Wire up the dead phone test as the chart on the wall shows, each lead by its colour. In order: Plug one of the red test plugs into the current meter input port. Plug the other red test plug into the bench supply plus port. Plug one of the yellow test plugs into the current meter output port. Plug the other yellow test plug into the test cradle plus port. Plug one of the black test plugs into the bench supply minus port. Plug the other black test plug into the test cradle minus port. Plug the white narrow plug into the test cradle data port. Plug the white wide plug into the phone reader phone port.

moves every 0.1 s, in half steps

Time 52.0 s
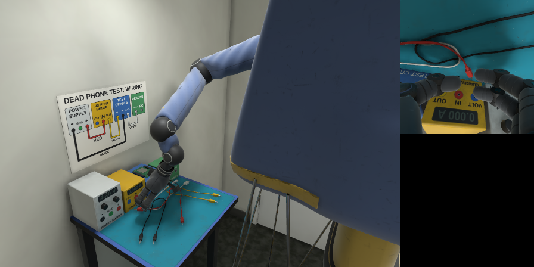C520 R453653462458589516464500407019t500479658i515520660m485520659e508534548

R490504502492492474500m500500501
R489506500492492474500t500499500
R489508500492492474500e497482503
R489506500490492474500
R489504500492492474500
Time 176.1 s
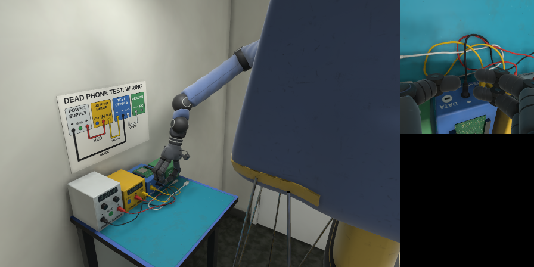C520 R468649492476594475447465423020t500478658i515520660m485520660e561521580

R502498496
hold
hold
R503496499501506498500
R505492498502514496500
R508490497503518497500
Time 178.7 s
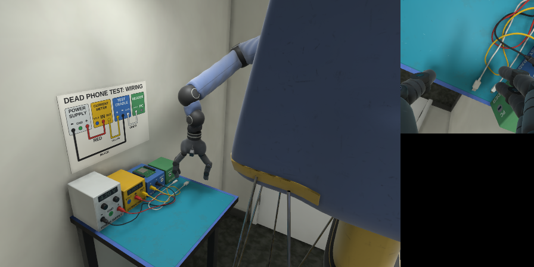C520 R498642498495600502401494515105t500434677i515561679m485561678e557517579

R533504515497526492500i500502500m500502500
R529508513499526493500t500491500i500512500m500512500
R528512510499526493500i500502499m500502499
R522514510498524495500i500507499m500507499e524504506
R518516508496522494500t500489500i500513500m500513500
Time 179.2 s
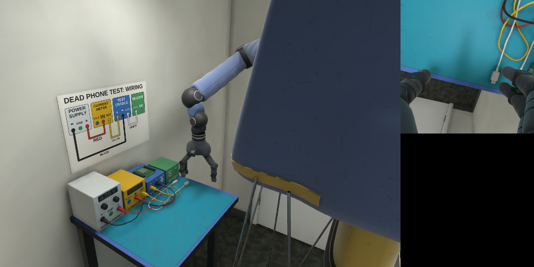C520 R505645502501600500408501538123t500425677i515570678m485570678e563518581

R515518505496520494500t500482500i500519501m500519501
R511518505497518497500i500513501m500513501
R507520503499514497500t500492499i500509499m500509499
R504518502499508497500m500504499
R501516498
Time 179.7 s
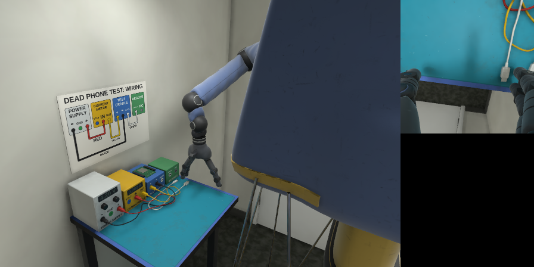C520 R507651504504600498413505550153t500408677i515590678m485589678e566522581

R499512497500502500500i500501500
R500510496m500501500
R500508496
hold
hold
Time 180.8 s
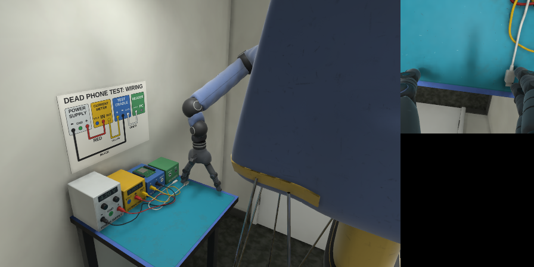C520 R507657504504600497414505550153t500408677i515591678m485591678e567526580

R502508496
R503502493
R509500491e504498502
R512500488
R515498487
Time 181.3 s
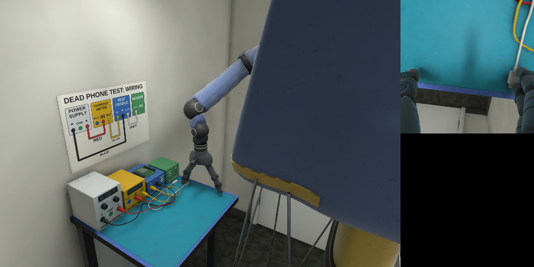C520 R509658503504600498414504550153t500408677i515592677m485592677e567526580

R516498488i500497501m500498501
R517498486
R515496485m500497501
R516496483i500498501
R516496483500502500500i500499500m500499501
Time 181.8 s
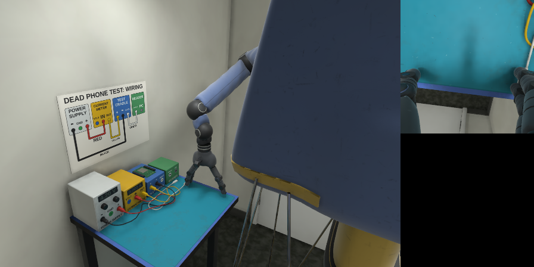C520 R512657500504600498414504550153t500408677i515590678m485590678e568527580

R517498481i500501500m500501500
R517500481
R516500483
R516498483e504500500
R516498483
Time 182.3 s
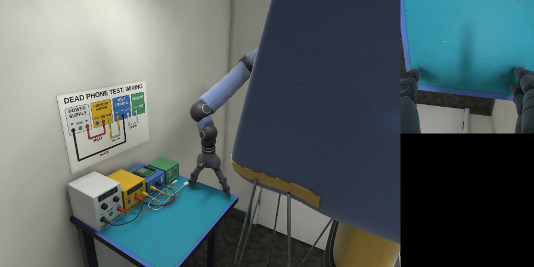C520 R518658496504600498414504551153t500408677i515591678m485591678e569529580

R514498484
R512498488500502500500
R511496490
R509496489
R506498492
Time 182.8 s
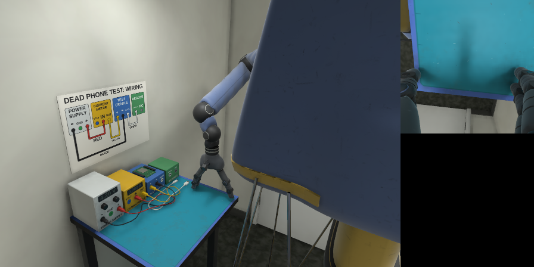C520 R521658493503600498414504552153t500408677i515591678m485591678e569530580

hold
hold
hold
R498492499
R497486503
R490482507
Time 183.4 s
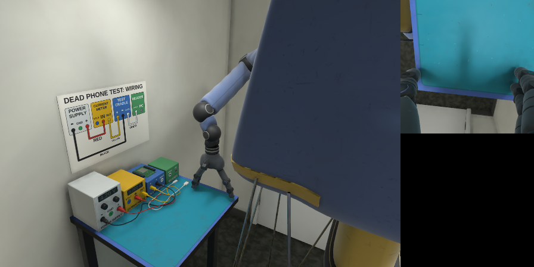C520 R520657493504600498414504552153t500408677i515591678m485591678e569529580

R484480511501498498500
R476480514
R474482515500498500500
R470484517e498480505
R465488519
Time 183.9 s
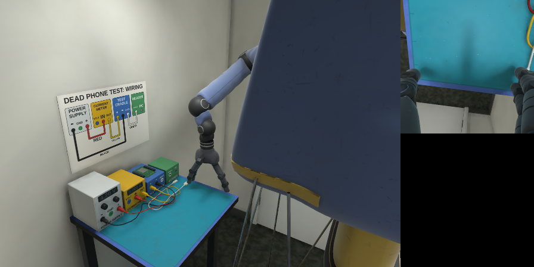C520 R514652497504600497414505550153t500408677i515591678m485591678e567525581

R460494521
R462500520500498500500
R468508518
R475516513
R484520506
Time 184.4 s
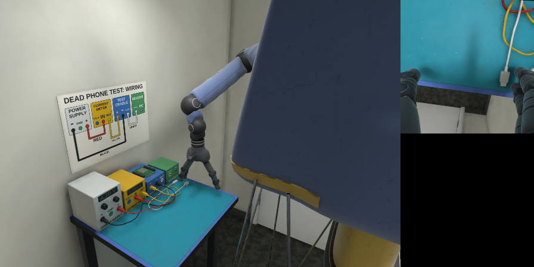C520 R505654503504600497413505550153t500408677i515591678m485591678e564524580

R491522500502498501500
R498520499e499506497
R501516498
R503506497500498500500
R509500495
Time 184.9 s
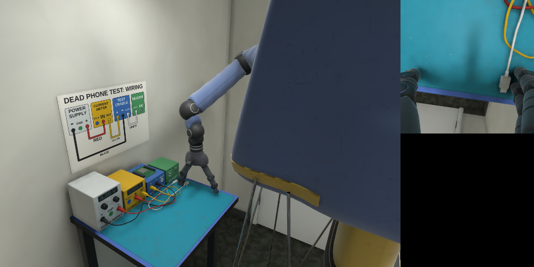C520 R504659503504600498413505549153t500408677i515591678m485591678e563526579

R510498493500498500500
R510500492500496500500
R514498489
R515498485502496501500
R517496486
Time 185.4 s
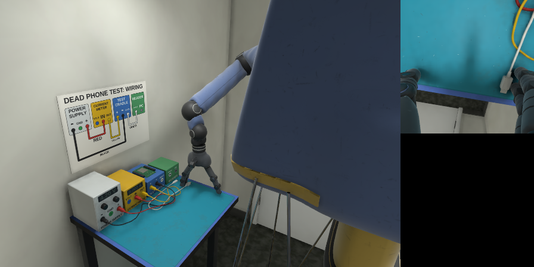C520 R507659502504600498411505546153t500408677i515591678m485591678e564527579

R517496486500496500500
R516498488500496500500
R517498486500494500500
R519498487
R519498487500496500500
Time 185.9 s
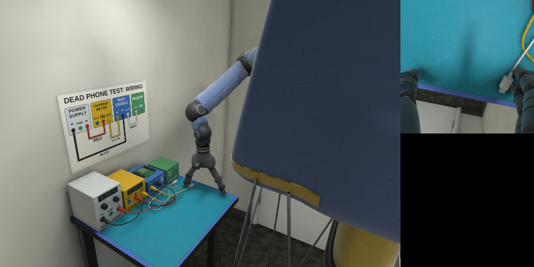C520 R511659499504600498409504542153t500408677i515591678m485591678e566528579

R517498486500496500500
R516498488500494500500
R516498489e505496502
R516498489500496500500
R514498489500496500500
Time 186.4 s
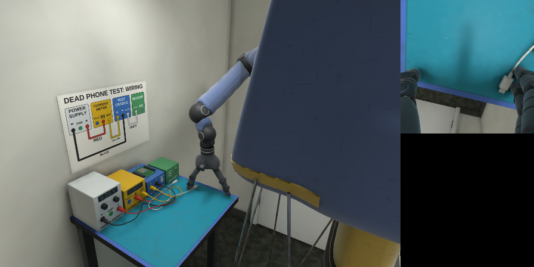C520 R516659496504600498408504538153t500408677i515591678m485591678e567528580

R516498489
R512498492501498498500
R510496493
R505496494500498500500
hold
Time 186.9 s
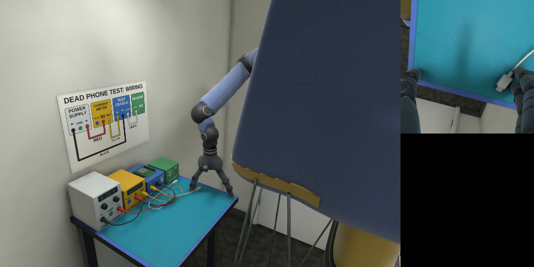C520 R519659495504600498407505536153t500408677i515591678m485591678e567529579

hold
hold
hold
R499492497
R496486498
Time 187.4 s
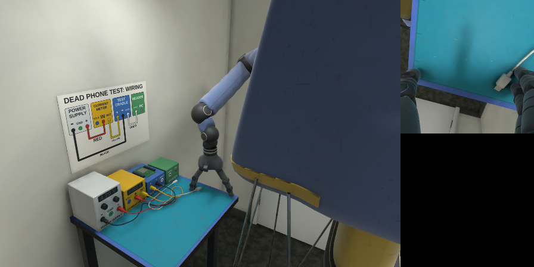C520 R519659495504600498407505536153t500408677i515591678m485591678e567529580

R489480500500502500500
R483478499500504500500
R476478496500504500500
R469480495500506500500
R462482496500506500500
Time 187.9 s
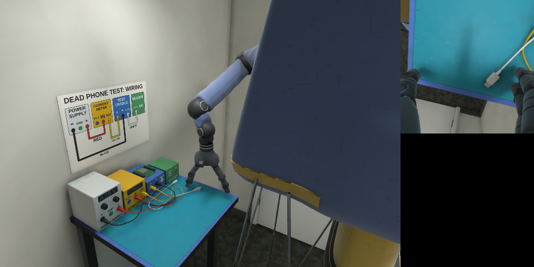C520 R514654495504600498408504539153t500408677i515591678m485591678e564526579

R458488496501506498500
R454490495501508498500e466490493
R452490494500508500500
R451492496502506501500
R451494496502506501500
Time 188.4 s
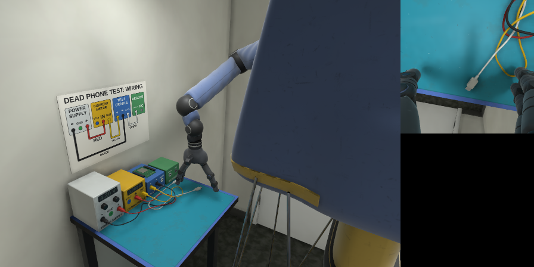C520 R501652494505600498411505545153t500408677i515591678m485591678e554524577

R453496497500506500500
R455498497499506502500
R457504498501506503500
R461508498502504501500e477502492
R470512498500502500500
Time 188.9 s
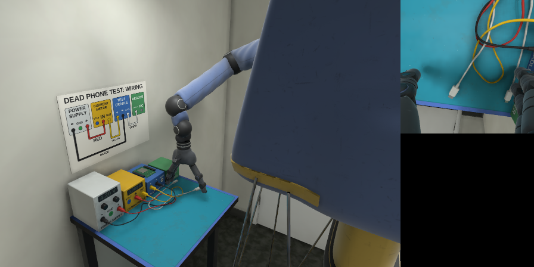C520 R491652494504600498413505549153t500408677i515591678m485591678e546525574

R477514496
R487514499
R496510500
R501506498
hold
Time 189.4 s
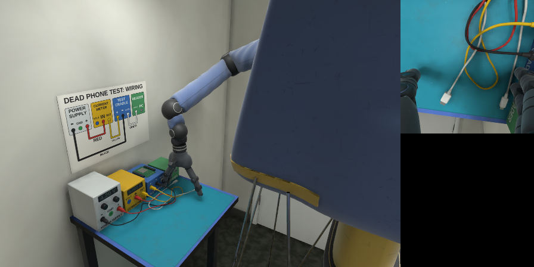C520 R486656494504600497413505550153t500408677i515591678m485591678e545527573

R500498496
hold
hold
hold
R500500500
R497504501
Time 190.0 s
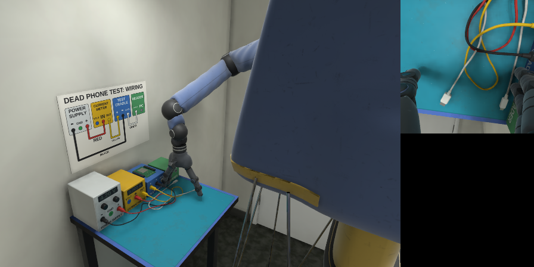C520 R486656494504600497413505550153t500408677i515591678m485591678e545527573

R497506501
R497506501
R498506499
R499506497
R501502498
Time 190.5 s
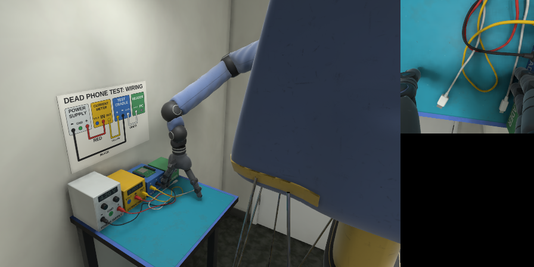C520 R485659495504600497413505550153t500408677i515591678m485591678e545529572

hold
R501498498
hold
hold
R502498495
R507498494
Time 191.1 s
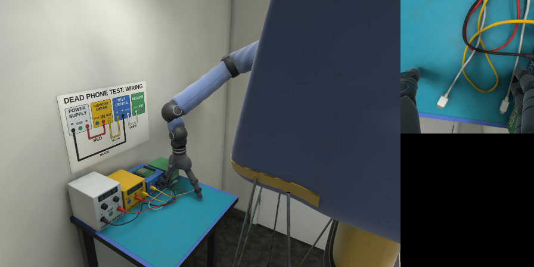C520 R486659495504600498413505550153t500408677i515591678m485591678e545529572

R510500492
R513500491
R516500489
R517500490m500499500e505498502
R519500491i500498500
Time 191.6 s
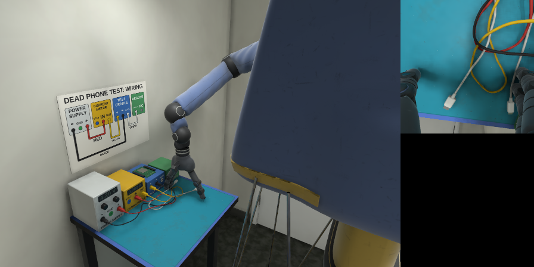C520 R489659493503600498413504550153t500408677i515592678m485592678e546529572

R519498491m500498501
R519498493i500497501m500498501
R515498496
Ri500499501
R503498497
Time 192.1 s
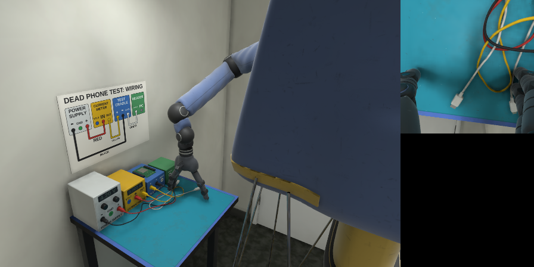C520 R493659492503600498413504550153t500408677i515590678m485591678e548530573

Rm500497501
Ri500499500
hold
hold
R506498496
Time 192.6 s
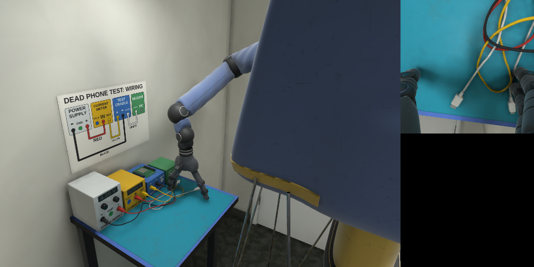C520 R493659492504600498413504550153t500408677i515590678m485590678e548530573

R511498496
R513500495
R515502496m500499500
R517500497
R520500496m500498501
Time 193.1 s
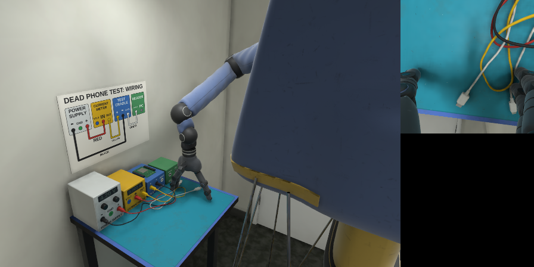C520 R496660492503600498413504550153t500408677i515591678m485591678e550530574

R520498494i500499501
R520498494501498498500
R520498496
R519498493m500497501
R519500493i500497501
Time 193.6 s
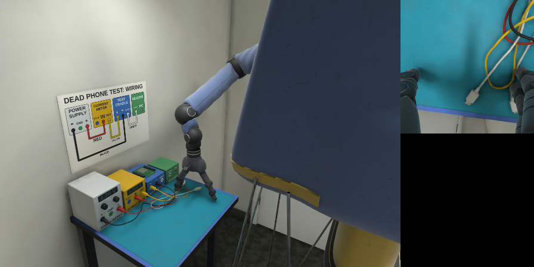C520 R502659491504600498413504549153t500408677i515592678m485590678e553531575

R517500492
R515500496i500496501m500498501
R512500497
Ri500496502
hold
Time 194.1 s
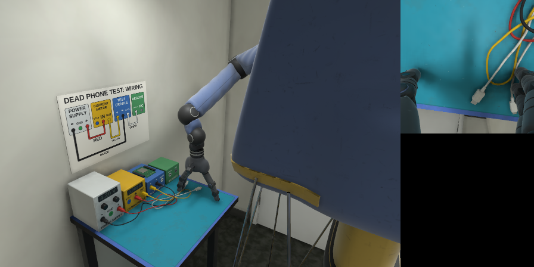C520 R504660491503600498413504549153t500408677i515591678m485592677e555531575

Rm500496502
Rm500496502
R502500496
R506498496e505494504
R511498496i500496501
R513498495m500496502
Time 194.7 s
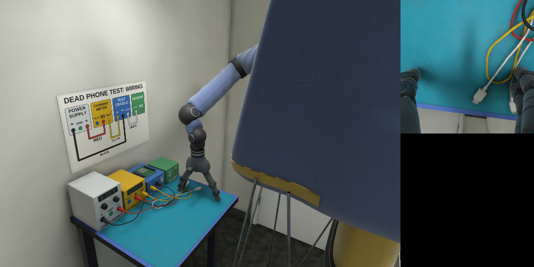C520 R505659490503600498413504549153t500408677i515590678m485591678e555531575

R513498495
hold
Rm500496501
Ri500500501
Ri500501500
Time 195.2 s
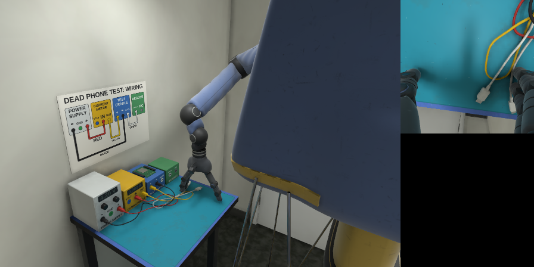C520 R507659490504600498413504549153t500408677i515588679m485590679e556531576

hold
hold
R501496498m500498500
R501494498i500501499
R499492497
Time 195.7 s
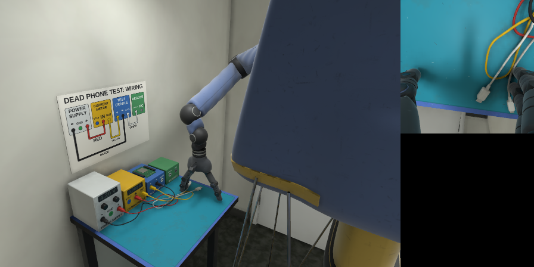C520 R507659490504600498413504549153t500408677i515589679m485587679e556531576

R498490499t500504500i500497499m500497499
R498486499500498500500t500505500i500495500m500496499
R498484499t500508500i500492500m500493499
R497482501500496500500t500511500i500488500m500489500
R497482503500494500500t500510500i500489500m500488500
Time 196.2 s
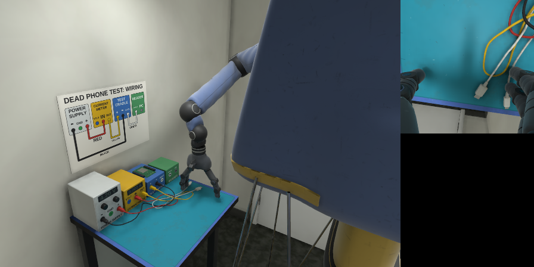C520 R506656491504600498412504547139t500418677i515579678m485578678e556528576

R497482503500494500500t500508500i500489500m500488500
R496484505500494500500t500506500i500489500m500488500
R493486510502492501500t500506500i500489500m500488500
R492488514501490503500t500507499i500489500m500488500
R492490514501490503500t500508499i500489500m500488500
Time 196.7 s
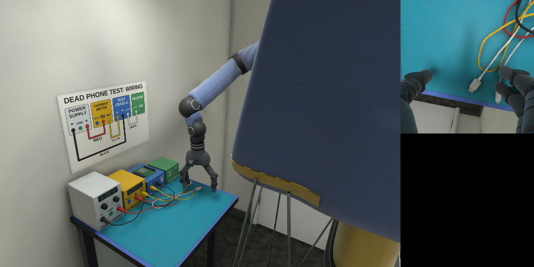C520 R505652494503600499409503541109t500430677i515562678m485559678e557525578

R491494516502492501500t500509500i500489500m500488500e507484508
R487496518500492500500t500509500i500489500m500488496
R485498519500490500500t500510500i500488495m500488490
R487498520502490501500t500510500i500488490m500487483
R487498518501490503500t500509500i500487484m500489487
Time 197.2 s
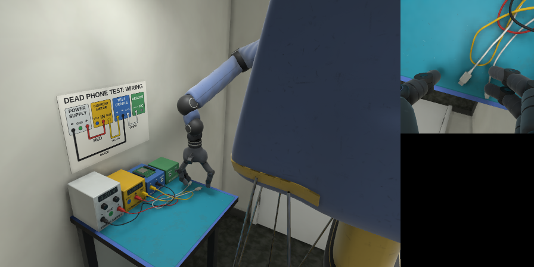C520 R501652499503600499405503533074t500444677i515543673m485538668e558523578

R487500518501490503500t500511496i500489487m500490492
R489502519501490503500t500512490i500490492m500490498
R489500519502490501500t500512485i500490497m500489499
R488500517502490501500t500512486i500494499m500495500
R486502516499490502500t500510492i500495500m500496500
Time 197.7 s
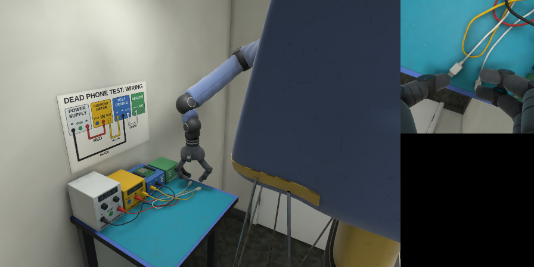C520 R498653505501600500403501524042t500462664i515527660m485524660e559521579

R489504515499492502500t500507497i500495500
R489504515502492501500t500505499m500498500
R488506512502492501500t500505500i500497500
R489506510499492502500t500507500e502496501
R490506508499492502500t500503499i500499499m500499499
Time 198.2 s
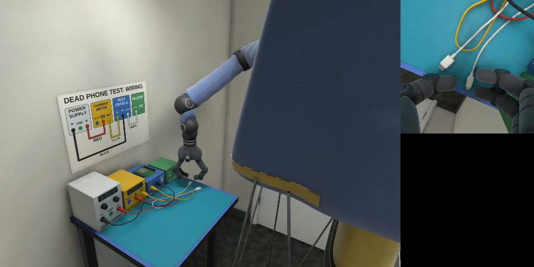C520 R495655509500600500401500516026t500473659i515522660m485521660e560521580

R491506509501492503500t500503500i500499500m500499500
R495508506502494501500t500501499i500498499m500498499
R496510505t500504499i500496499m500496499
R497512501500498500500t500501500i500501500m500501500
R497510501
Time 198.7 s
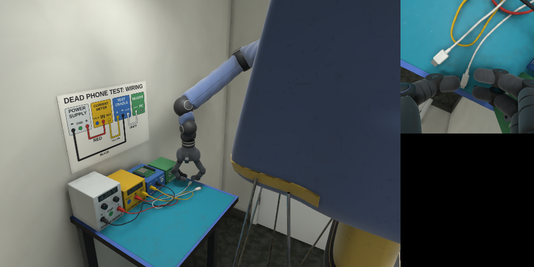C520 R493658511500600500401500511019t500478658i515519659m485519659e560522579

R498506499i500502501
R499504497
hold
hold
R499498497
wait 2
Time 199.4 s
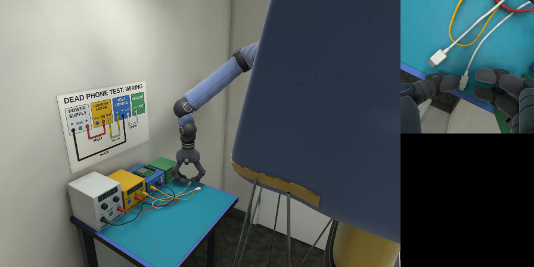C520 R492660512500600500401500511022t500477658i515521660m485521660e560523579

R503500497501508503500
R503506497501516503500
R503508497501520503500
R503508497500520504500
R503512497501512503500
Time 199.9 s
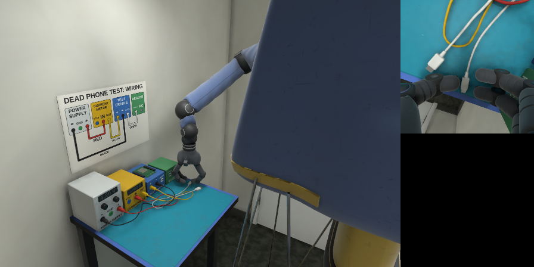C520 R493662512497600500403497524022t500477658i515521660m485521660e562525579

R503514497
R499510497
R501508498
hold
hold
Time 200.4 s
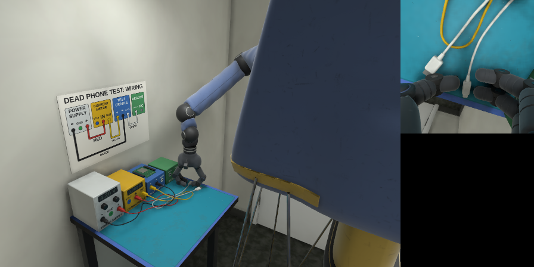C520 R493665512497600501403497525022t500477658i515521660m485521660e563528579

hold
Rt500506500i500495500m500496500
hold
Ri500495500m500496500
Rt500503500i500495500m500496500
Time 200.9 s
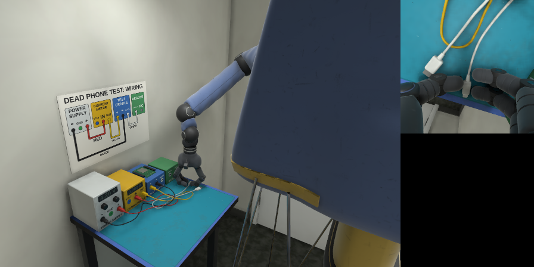C520 R493665512497600501403497525011t500483658i515516660m485517660e563528579

Rt500502500i500495500m500496500
Rt500503500i500495500m500496500
Rt500503500i500495500m500496500
Rt500499500i500495500m500501500
Ri500494499m500501500
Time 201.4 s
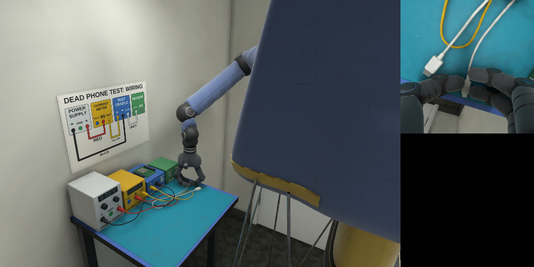C520 R493665512497600501403497525006t500484659i515510661m485514660e563527579

Ri500494499
Rt500502500i500499499m500498500
Rt500504499i500499498m500497499
Rt500505498i500498498m500496499
R500496496
